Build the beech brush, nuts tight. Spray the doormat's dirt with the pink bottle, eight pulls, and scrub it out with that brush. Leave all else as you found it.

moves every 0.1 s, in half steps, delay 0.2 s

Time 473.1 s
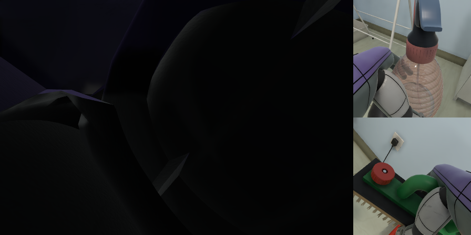C564 R387626130500600500467500405046t517510624i521571626m505571625r488570621e376510136 L591628244503580440401496489080t515499624i521404625m504403625r488410622e565524303

hold
hold
hold
hold
B506500500
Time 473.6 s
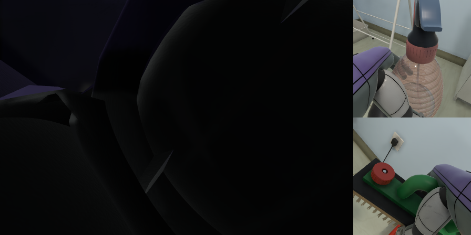C564 R386626130500600500467500405046t517510624i521571626m505571625r488570621e375510136 L591628244503580440401496489080t515499624i521404625m504403625r488410622e565524303

B516501501
B528502501
B538503502
B546504502
B554504503
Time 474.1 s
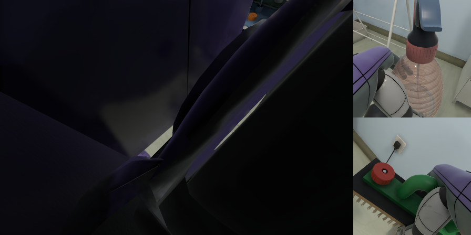C564 R394626123500600499468500405046t517510624i521571626m505571625r488570621e383510129 L598628237504580440401496488080t515499624i521404625m504403625r488410622e572524296

B560504503
B565505503
B569505504
B570505504
B568505503
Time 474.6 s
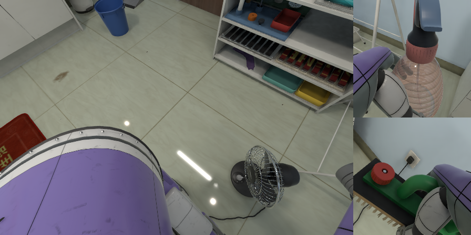C564 R416626103500600500469500405046t517510624i521571626m505571625r488570621e402510112 L619628219504580440401496487080t515499624i521404625m504403625r488410622e590524280

B565505503
B561505503
Lt501456493r501503500 B558505503
B550504503
B540503502
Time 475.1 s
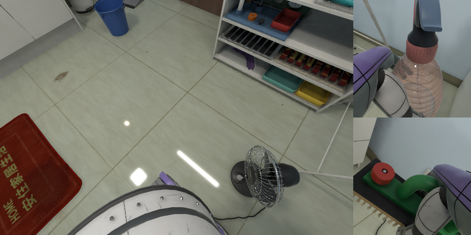C564 R446626077500600500470500405046t517510624i521571626m505571625r488570621e435510083 L647628196505580440401496486080t515499624i521404625m504403625r488410622e620524254

B531502502
B520501501
B509501500
hold
hold
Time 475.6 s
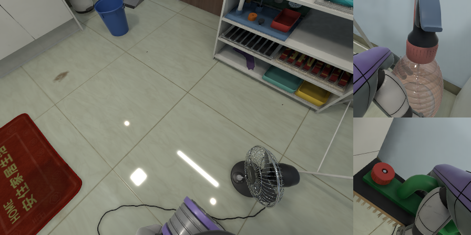C564 R457626067500600500470500404046t517510624i521571626m505571625r488570621e446510073 L658628187505580440401496485080t515499624i521404625m504403625r488410622e630524245

hold
hold
hold
hold
R500500500 L500502500
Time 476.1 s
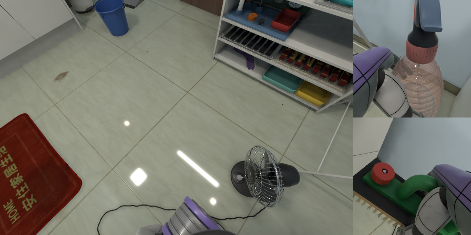C564 R457626067500600500470500404046t517510624i521571626m505571625r488570621e446510073 L658628187505580440401496486080t515499624i521404625m504403625r488410622e630524245

R500506500e504506496 L500510500e502508498
R500518500e508518492 L500520502e504518496
R500530502e512530488 L500532502e506528494
R500540500e514540486 L500542500e508536492
R500550500502500502500e512552488 L498554500e510548490
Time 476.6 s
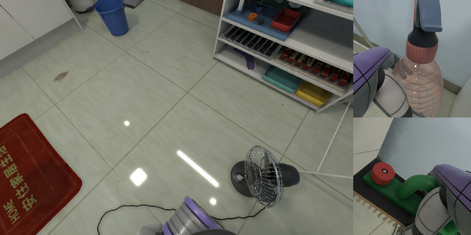C564 R457629067500600500470500404046t517510624i521571626m505571625r488570621e447512072 L658631187505580440401496486080t515499624i521404625m504403625r488410622e630526245

R500554500e506554494 L500556500e510550490
R500552500e504552498 L500554500500500500500e510548490
R500548500e502550498 L500550500e512546490
R500544500e502544500 L500546500e512542488
R500544500e502544500 L500546500e512542488
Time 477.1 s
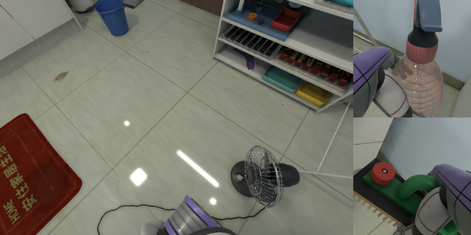C564 R457644067499600500470500404046t517510624i521571626m505571625r488570621e449528069 L658646187505580440401496486080t515499624i521404625m504403625r488410622e633541242

R500544500e502544500 L500546500e512542488
R500544500e502544500 L502544500500500500500e512540488
R500540500e500540502 L500542500e512538488
R500540500e500540502 L500540500e510538490
R500534500e500534502 L500536500e508534492
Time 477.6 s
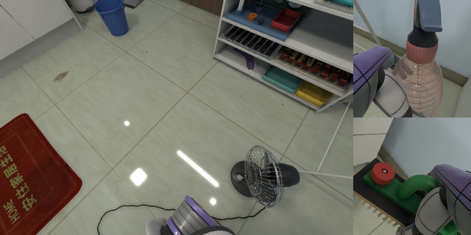C564 R457655067499600500470500404046t517510624i521571626m505571625r488570621e450538069 L658657187505580441401496486080t515499624i521404625m504403625r488410622e636550240

R500532500e500532502 L502532498e508532492
R500530498498500498500e500530502 L500532500e508530494
R500534498e500534502 L500534500e506534494
R500536500e500536502 L500536500e504536496
R500538502t502545488r501493498e498538502 L500538500e502540498
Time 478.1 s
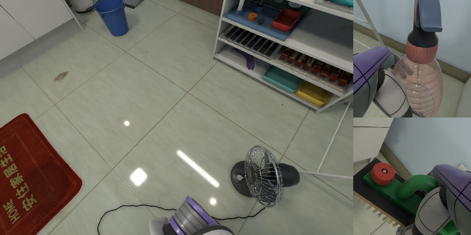C564 R457665067500600499470500404046t517510624i521571626m505571625r488570621e450548070 L658666187505580440401496486080t515499624i521404625m504403625r488410622e638559237

R500534500e498534504 L500534500e502536498
R500526500e496524506 L500526500e502528498
R500512502e496510506 L500514500
Ri498475492r500494499
L500502502
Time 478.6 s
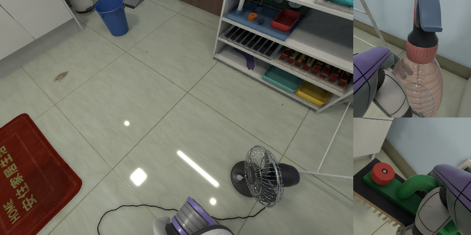C564 R457673067500600499471499404046t517510624i521571626m505571625r489570621e450557070 L658675187505580440401495486080t515499624i521404625m504403625r488410622e639568237

hold
L500500500
Ri501476492r501493498
L498508504500490498500
L494520512500478498500
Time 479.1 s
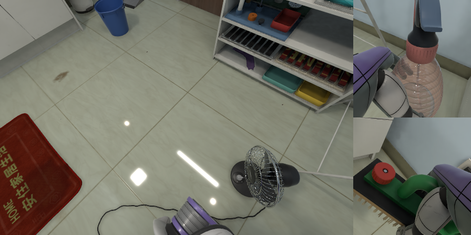C564 R457673067500600499470500404046t517510624i519571625m504571624r488570622e450557070 L658675187505580440401495486080t515499624i521404625m504403625r488410622e639569237

L488528518500468500500t502456493i500531500r500505500
L488530518500466500500
L488530518500466500500e474548512
L490530518500466500500r501502500
L488530518500466500500
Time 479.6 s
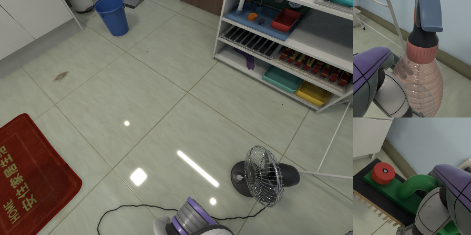C564 R457673067500600500470500404046t517510624i519571625m504571624r488570622e450557070 L656682191521580444408496461080t515499624i521404625m504403625r487410622e634579239

L490530516500468500500
L490530516500468500500r500504500
L490528516500468500500
L490530516500466500500
L490530516502466500500
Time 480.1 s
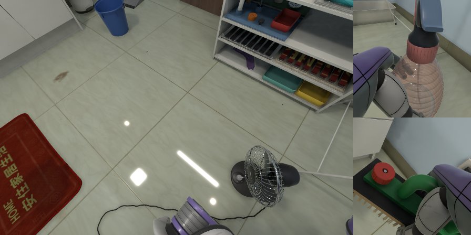C564 R457673067500600499470500404046t517510624i519571625m504571624r488570622e450557070 L654689195535580451422496438080t515499624i521404625m504403625r488410622e629588241

L490532516502468500500
Rt501545488r500494498 L490532516500468498500r501502500
L490536516500466498500
L490536514500466500500
L492540514500466500500r500504500
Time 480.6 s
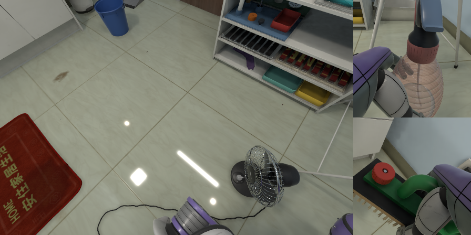C564 R457673067500600499470500404046t517510624i519571625m504571624r488570621e450557070 L652698201550580466447497415080t515499624i521404625m504403625r488409622e620603239

L492544514500468500500
L492550514500468500500e458554478
L492558514500466500500r500502500e440562474
L490570514500470500500e430568464
L492580512502478500500e432568450
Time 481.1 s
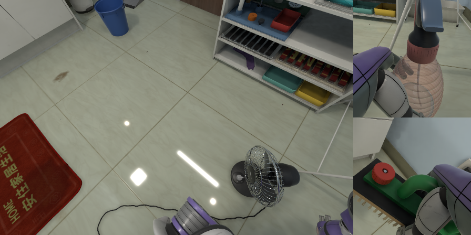C564 R457673067500600499470500404046t517510624i519571625m504571624r488570621e450557070 L651709205557580480471496404080t515499624i522404625m504403625r488410622e613613235

L496586506500486500500e440566438
L500586502500494500500e452560428
L502584500500498500500e464554418
L500584498e480550402
L496570498
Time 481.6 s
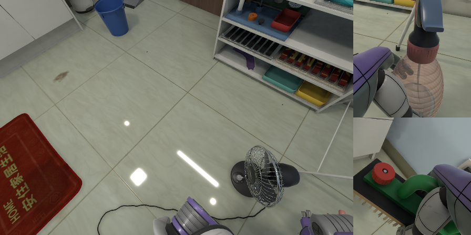C564 R457673067500600499470500404046t517510624i519571625m504571624r488570621e450557070 L650733207560580489486496401080t515499624i522404625m504403625r487410622e595633217

L498542498
L502520500
L502514498
L500512500
L500508500
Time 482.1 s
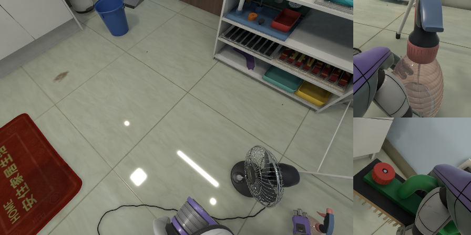C564 R457673067500600499470500404046t517510624i519571625m504571624r488570621e450557070 L649744207559580489486496401080t515499624i522404625m504403625r487410622e595638202

Rt500545488 L500504500
L500504500t503461496i498528500m499514500r501502500
Lt501482500i499512501m500506500r500501500
Lt499500500i500499500m500499500r500499500
R500498500 Lt499501500
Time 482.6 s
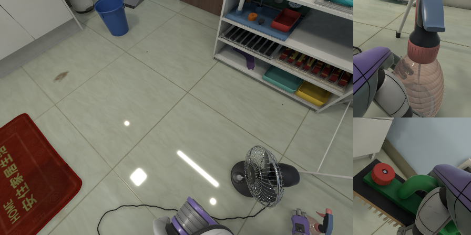C564 R457673067500600499470500404046t516510624i519571625m504571624r488570621e450557070 L649745207560580489486497401081t516500624i522404625m504403625r488410622e596639198

Lt499501500i500498500m500498500r500498500
Lt500501500i500498500m500498500r500497500
Lt500502500i500496500m500496500r500495500
Lt500509499i499496500m500493500r500488500
Lt500510499i499495499r500490500
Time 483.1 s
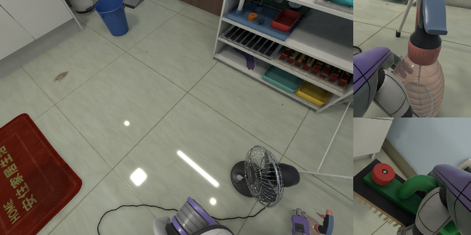C564 R457673067500600499470500404046t516510624i519571625m504571624r488570621e450557070 L649746207559580489486497401087t515503624i522400625m505401625r488407622e596639197

Lt500507499m499496500r500492500
Li499498499r500495500
Lr500497500
Lt500499500
Li500496499
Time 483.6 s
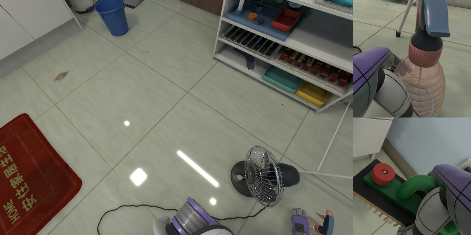C564 R457673067500600499470500404046t516510624i519571625m504571624r488570621e450557070 L649746207559580489486497401096t515513623i521396625m504394625r487393622e596639198

hold
hold
Li501500500
L494492500i500501500
L486482502
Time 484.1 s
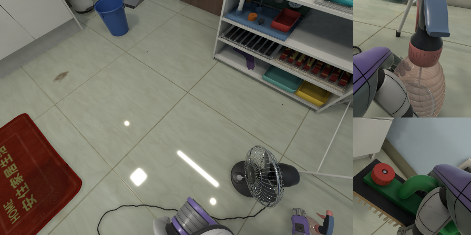C564 R457673067500600499470500404046t516510624i519571625m504571624r488570621e450557070 L649746207559580489486496401096t515512623i521393624m504394625r487393622e596639197

L480472506
L478470504
L470460506
L460444508
L452434510e474460584
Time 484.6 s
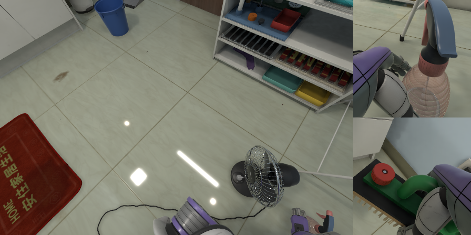C564 R457673067500600499470500404046t516510624i519571625m504571624r488570621e450557070 L645740208559580489486497401096t515512623i521394624m504394625r487393622e592637209

L452428510
L460426508
L470420506
Rt502545488r500494499 L478422504
L482432504
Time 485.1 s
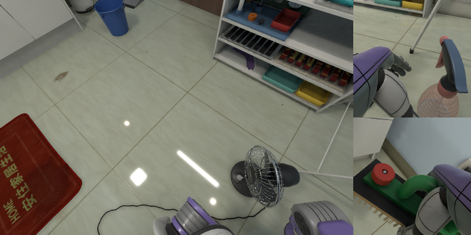C564 R457673067500600499470500404046t516510624i519571625m504571624r488570621e450557070 L633719210559580489486497401096t515512623i521394624m504394625r487393622e584624232

L488450504e502472530
L494468502
L498486500
hold
L500500500
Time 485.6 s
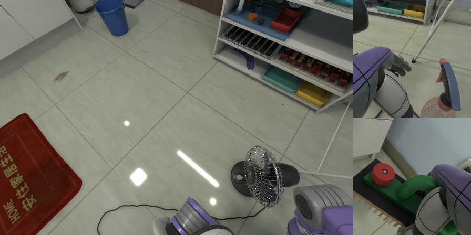C564 R457673067500600499470500404046t516510624i519571625m504571624r488570622e450557070 L630708211559580489486496401096t515512623i521394624m504394625r487393622e584618239

hold
hold
hold
hold
hold
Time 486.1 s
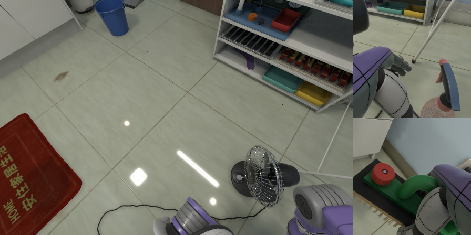C564 R457673067500600499470500404046t516510624i519571625m504571624r488570622e450557070 L630707211559580489486497401096t515512623i521394624m504394625r487393622e583618239

hold
hold
hold
hold
hold
hold
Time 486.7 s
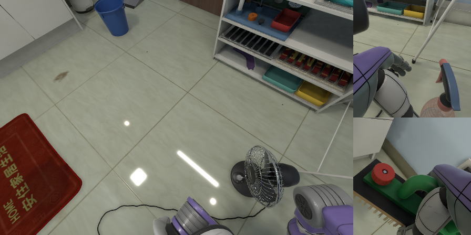C564 R457673067500600499470500404046t516510624i519571625m504571624r488570622e450557070 L630707211559580489486496401096t515512623i521394624m504394625r487393622e583618239

hold
hold
hold
hold
hold
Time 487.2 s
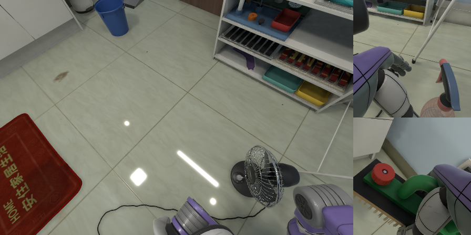C564 R457673067500600499470500404046t516510624i519571625m504571624r488570622e450557070 L630707211559580489486496401096t515512623i521394624m504394625r487393622e583618239

hold
hold
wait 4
L500498500
R500494500 L500494502e490498500
R498486500e498486502 L500490502e480494500
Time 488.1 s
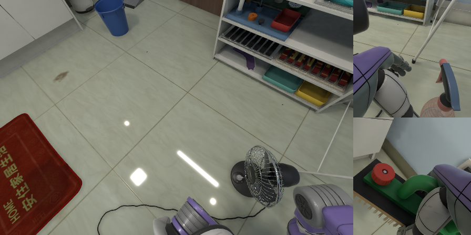C564 R457673067500600499470500404046t516510624i519571625m504571624r488570622e450557070 L630707211559580489486496401096t515512623i521394624m504394625r487393622e583618239

R498480500e500478502 L498482502e476488500
R500472502e498472502 L498474500e476484502
R500466500e498466504 L500468500e478478502
R500460500e496458506 L500462500e478472502
R500452500e494450508 L500454500e476466504
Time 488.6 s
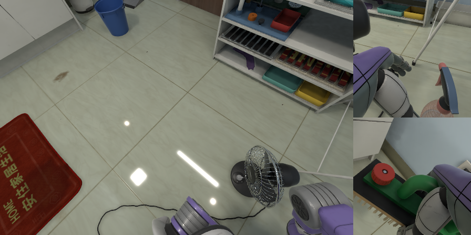C564 R457669067500600500470500404046t516510624i519571625m504571624r488570622e449552071 L630703211559580489486496401096t515512623i521394624m504394625r487393622e578614240

R500446500e492444512 L500448498e476464504
R500442500e492440512 L502444498e478462504
R500446500t503545488r500493498e492446510 L502448500e480462504
R500454500e492454508 L502456500e484464500
R500452500e492454508 L500454500e484462500
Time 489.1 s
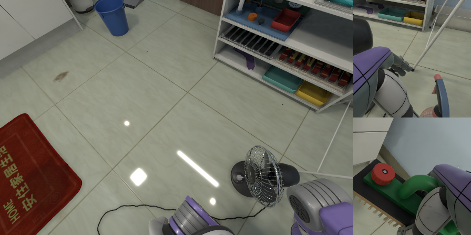C564 R457657067500600499470499404046t516510624i519571625m504571624r488570622e448541073 L630691211559580489486496401096t515512623i521394624m504394625r487393622e573606241

R502454500e492454506 L500456500e484464498
R502454500e492456506 L500456498e484464498
R500454500e492456506 L500456498e486464498
R500452500e492454508 L502454498e486462500
R500454500e492456508 L502456500e486462498
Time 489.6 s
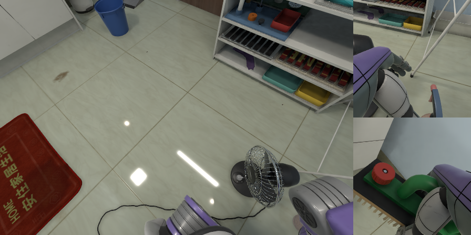C564 R457645067500600499470500404046t516510624i519571625m504571624r487570621e446528075 L630679211559580489486497401096t515512623i521394624m504394625r487393622e569596241

R500458500e492460506 L500460500e488462498
R500456498498500498500e492458506 L500458500500500498500e488462498
R500454500e492456506 L500458500e488462498
R500456500500500500500e492456506 L500458500e488462498
R500460500e494460504 L500460500e490464496
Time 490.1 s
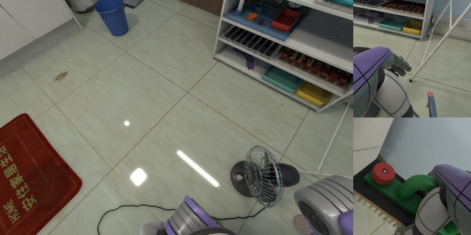C564 R457632067501600499470499404046t516510624i519571625m504571624r487570621e444515077 L631666210560579489486496401096t515512623i521394624m504394625r487393622e565584240

R502454500e492454506 L500456500e488462498
R500458500e494458506 L500460500e490462496
R500454500e494456506 L500458500e490462498
R500456500e494456506 L500458500e490464498
R500456500e494456506 L500460500e488464498
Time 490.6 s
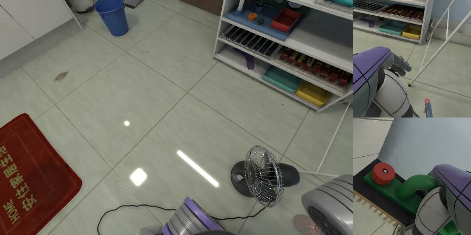C564 R457622067501600499470499404046t516510624i519571625m504571624r487570621e442506078 L631656210560579489486497401096t515512623i521394624m504394625r487393622e563577240

R500458498e494458506 L500460500e490464496
R500456500e494456506 L500458500e490462498
R500456502e494456506 L500458500e490462498
R500456502e494456506 L500458500e490462498
R500458500e496458504 L500458500e490462498
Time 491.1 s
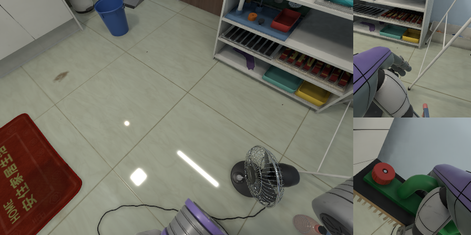C564 R457612067501600499471499404046t516510624i519571625m504571624r487570621e441495079 L631645210560579489486496401096t515512623i521394624m504394625r487393622e560567239

R500456500e496456504 L500458500e490464498
R500456500e496456506 L500458500e490464498
R500456500t501545488i501475491m500489496e494456506 L500458500e490464498
R500456500e496458504 L500460500e490464496
R500454500e496456504 L500458500e490464496
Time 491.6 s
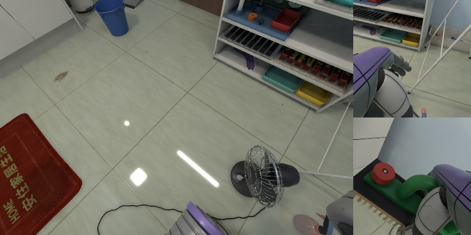C564 R457599067501600499470499404046t516510624i519571625m504571624r487570621e439482080 L631633210560579489486497401096t515512623i521394624m504394625r487393622e557556238

R502456500e496456504 L500458502e488464496
R502456500e496456504 L500458500e488464496
R500456500e496456504 L500458500e490464496
R500456500e496456504 L500458500e490464496
R500454500e496454504 L500456500e488464494
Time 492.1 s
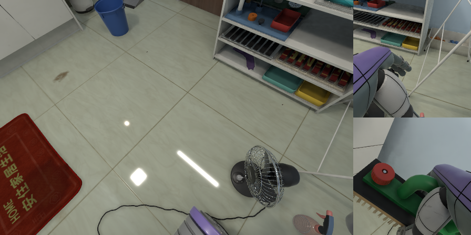C564 R457588067501600499470499404046t516510624i521571625m504571624r487570621e438471081 L630622210560579489486496401096t515512623i521394624m504394625r487393622e554546237

R498456502e496456504 L500458500500500502500e486464492
R500462500e498462502 L500464502e488464490
R500468500502500502500e500468498 L500470502e490466490
R500474500e500474498 L498478502e490474490
R498482502e500484498 L498486500e488486490
